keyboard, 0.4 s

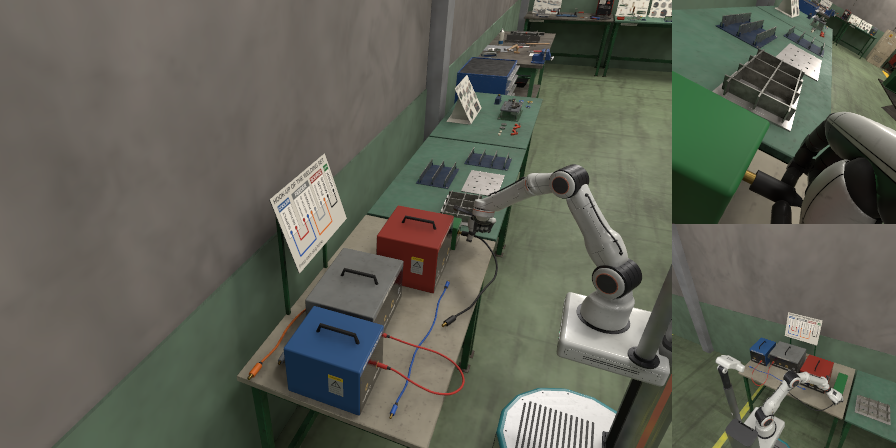R 599 1259 1909, -13 99 10, 46 -3 89, 7, tips 24 46 154, 25 84 156, 9 64 89, -15 61 79, -31 60 72. Base. Camera 1318, -1 52 85, 100 3 0

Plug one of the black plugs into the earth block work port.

> a2 r1 x7
